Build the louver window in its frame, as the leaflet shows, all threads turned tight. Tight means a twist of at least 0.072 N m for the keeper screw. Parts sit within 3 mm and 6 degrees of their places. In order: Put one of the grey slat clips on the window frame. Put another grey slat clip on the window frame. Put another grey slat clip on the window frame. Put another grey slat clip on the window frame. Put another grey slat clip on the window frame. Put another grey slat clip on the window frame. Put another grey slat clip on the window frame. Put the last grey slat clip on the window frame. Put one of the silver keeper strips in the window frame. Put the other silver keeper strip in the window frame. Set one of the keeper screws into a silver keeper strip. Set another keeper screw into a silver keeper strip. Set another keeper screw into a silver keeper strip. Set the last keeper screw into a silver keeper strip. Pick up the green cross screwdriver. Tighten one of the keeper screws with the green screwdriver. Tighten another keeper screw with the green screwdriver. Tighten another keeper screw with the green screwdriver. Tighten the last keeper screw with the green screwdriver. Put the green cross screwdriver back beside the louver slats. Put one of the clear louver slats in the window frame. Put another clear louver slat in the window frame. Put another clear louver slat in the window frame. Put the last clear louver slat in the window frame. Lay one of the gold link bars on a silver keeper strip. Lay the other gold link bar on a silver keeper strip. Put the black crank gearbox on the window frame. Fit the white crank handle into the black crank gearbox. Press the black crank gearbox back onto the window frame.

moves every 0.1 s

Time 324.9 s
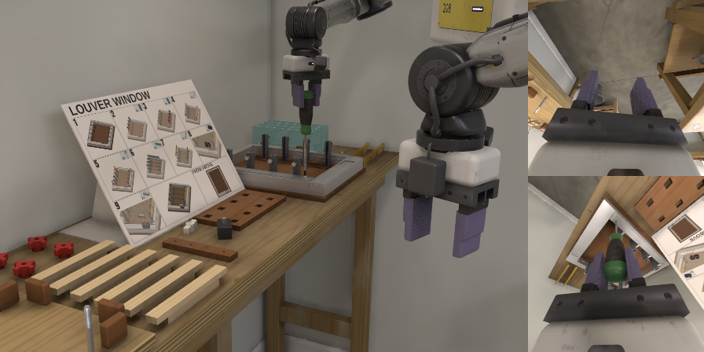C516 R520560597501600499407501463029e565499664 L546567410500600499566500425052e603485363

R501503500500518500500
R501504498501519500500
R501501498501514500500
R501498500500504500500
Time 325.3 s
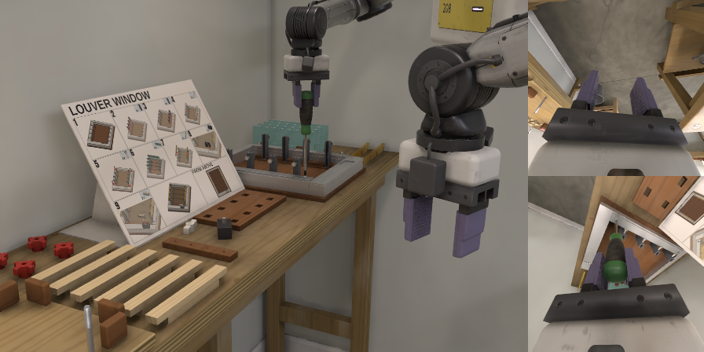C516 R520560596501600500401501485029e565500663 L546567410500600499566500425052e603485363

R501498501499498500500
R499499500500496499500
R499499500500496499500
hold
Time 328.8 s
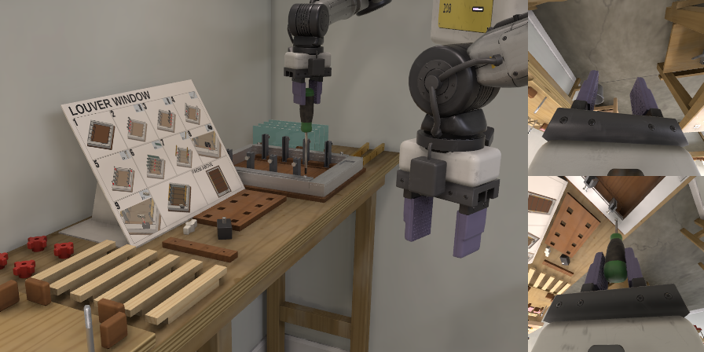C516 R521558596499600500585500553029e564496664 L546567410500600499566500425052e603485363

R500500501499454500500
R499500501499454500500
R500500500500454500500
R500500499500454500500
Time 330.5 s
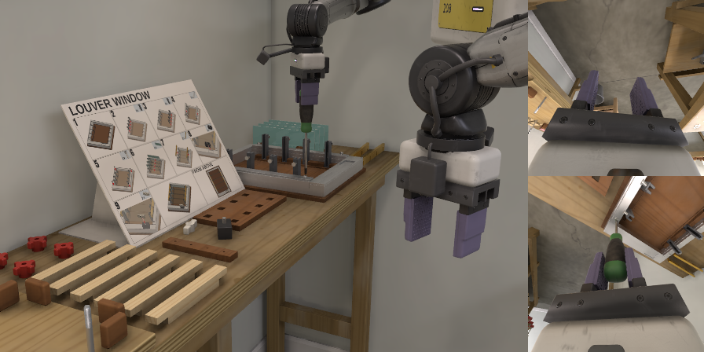C516 R520558597500600499475501597029e564496664 L546567410500600499566500425052e603485363

hold
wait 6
R500501500
hold
R500502501
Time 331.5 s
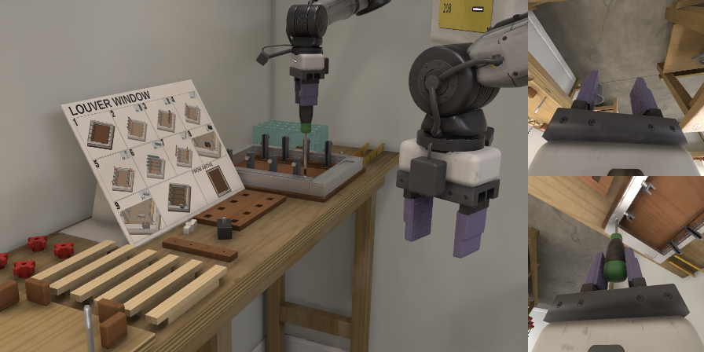C516 R520559596500600499475501597029e564496664 L546567410500600499566500425052e603485363

R499502501
R499502500
R500502499
R500502500
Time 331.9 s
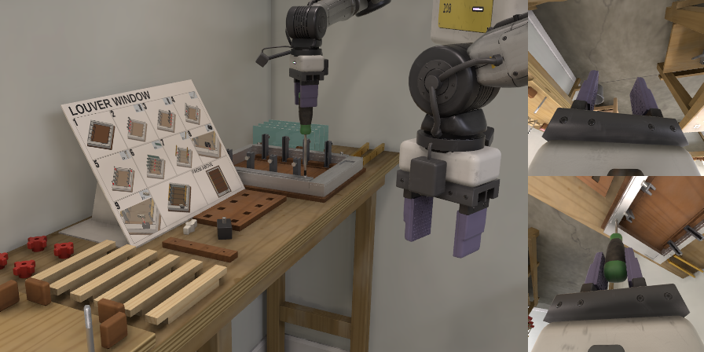C516 R520559596500600499475501597029e564497664 L546567410500600499566500425052e603485363

R500502500
hold
hold
hold
hold
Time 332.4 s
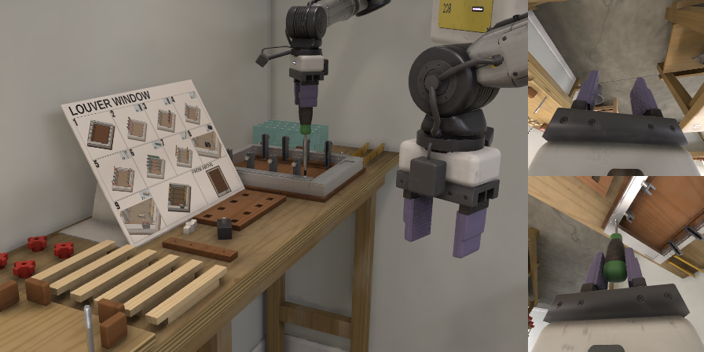C516 R520559596501600499475501597029e564497664 L546567410500600499566500425052e603485363

hold
R500503500
hold
R501503499500506501500
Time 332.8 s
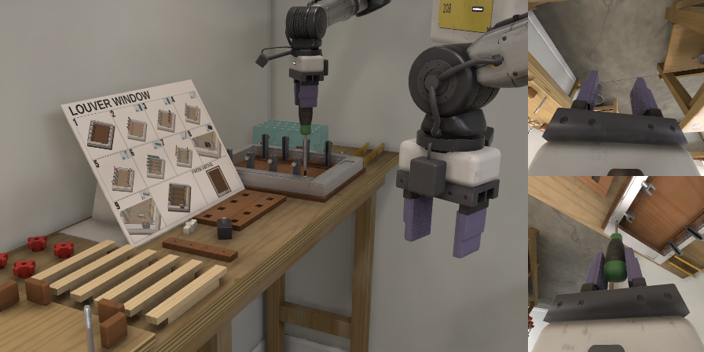C516 R520560597501600499475501597029e564497664 L546567410500600499566500425052e603485363

R501503500500518501500
R500503500500526500500
R500503500500529500500
R500503500500530500500
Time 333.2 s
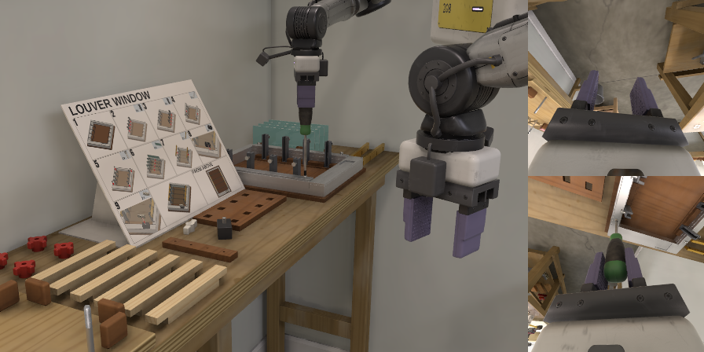C516 R520560596500600499507501600029e564497664 L546567410500600499566500425052e603485363

R500503500500530500500
R500503500500530500500
R502503500500530501500
R502503500500530501500
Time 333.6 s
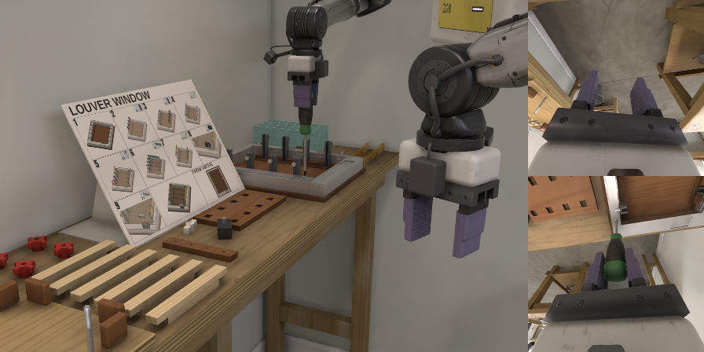C516 R520560597500600500544500590029e564497664 L546567410500600499566500425052e603485363

R501503500500530500500
R499504500500530499500
R501503499500530500500
R500503500500530500500
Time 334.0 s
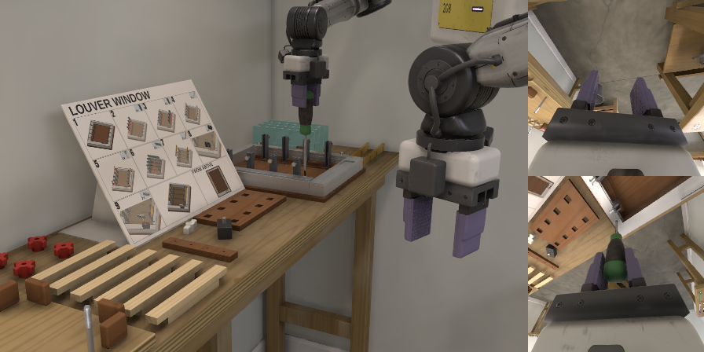C516 R520560597500600500581500558029e564497664 L546567410500600499566500425052e603485363

R500503500500530500500
R501504500500530500500
R501503500500530500500
R501503500500529500500
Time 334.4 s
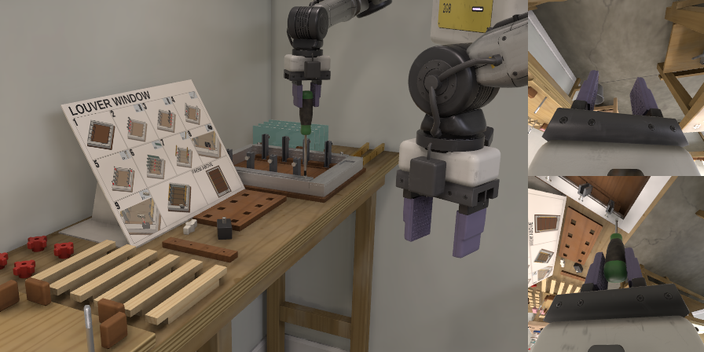C516 R520560597500600500598500519029e564498664 L546567410500600499566500425052e603485363

R501503500500529500500
R501504500500530500500
R501504500500530500500
R501503500500530500500
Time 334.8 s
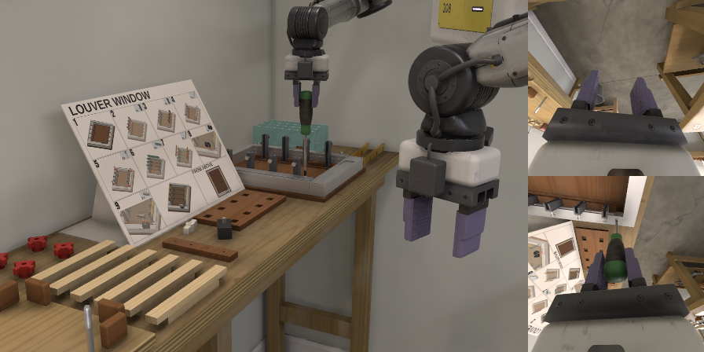C516 R520560597500600500597500476029e565498664 L546567410500600499566500425052e603485363

R501503500500530500500
R501503500500530500500
R501503500500530500500
R501503500500530500500
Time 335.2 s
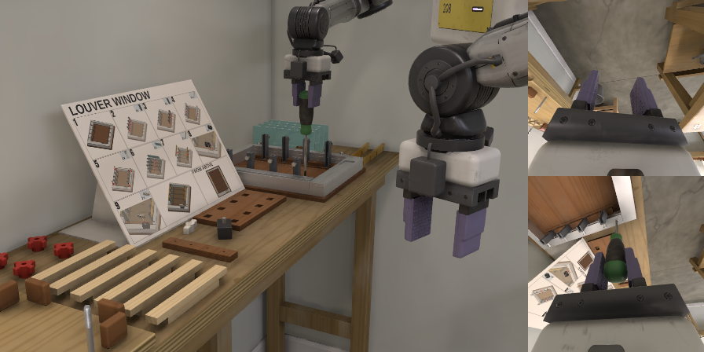C516 R520560597500600500581501442029e565498664 L546567410500600499566500425052e603485363

R501504500500530500500
R499504500500530499500
R499503500500530499500
R500503498501530500500
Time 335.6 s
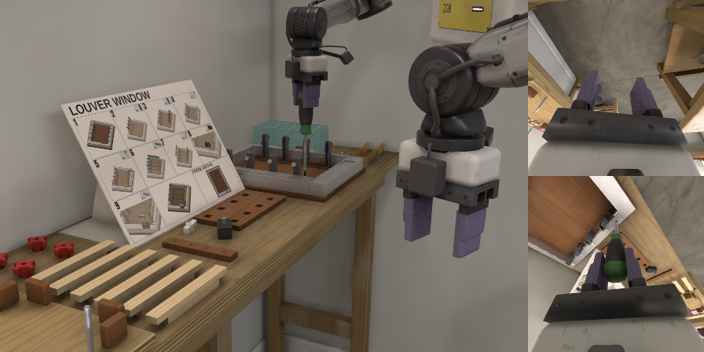C516 R520560597501600500544500410029e565499664 L546567410500600499566500425052e603485363

R502503498501530501500
R500503500500530500500
R500504502499530500500
R500503500500530500500
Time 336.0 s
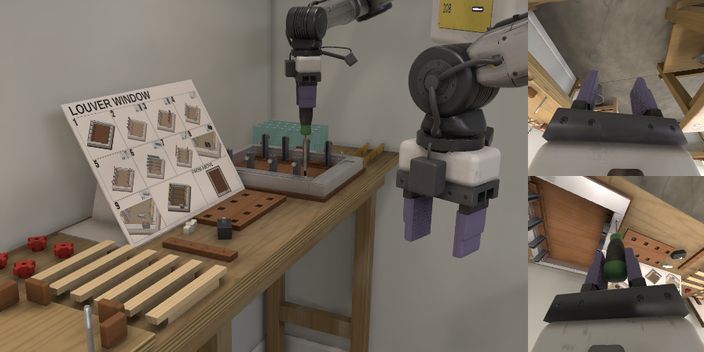C516 R520560597501600500502500400029e565500664 L546567410500600499566500425052e603485363

R500503499501530500500
R500503499501529500500
R502504500500530501500
R502503500500530501500
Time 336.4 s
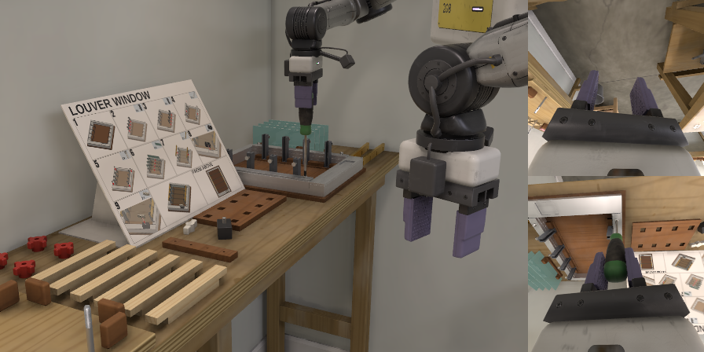C516 R520560596501600500460501408029e565501663 L546567410500600499566500425052e603485363

R501503500500530500500
R501503500500530500500
R501504500500530500500
R501504500500530500500
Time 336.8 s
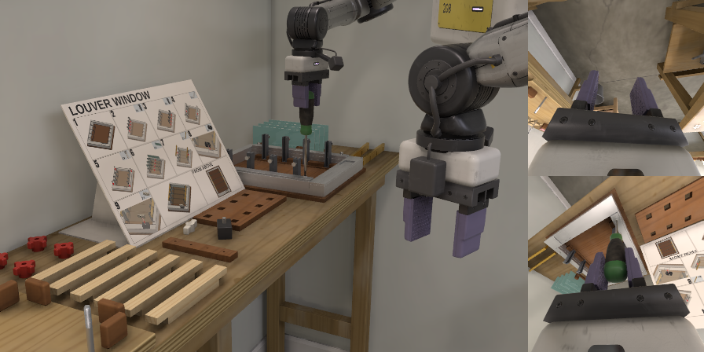C516 R520560596500600500425500434029e565501663 L546567410500600499566500425052e603485363

R499503500500530499500
R501503500500530500500
R501503500500529500500
R501501500500522500500
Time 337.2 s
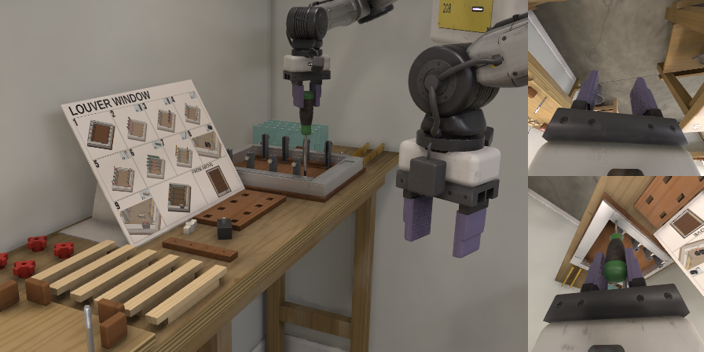C516 R520560597501600500404500471029e566502663 L546567410500600499566500425052e603485363

R501499500500509500500
R501498500500499500500
R501498500500496500500
R499499500500497499500
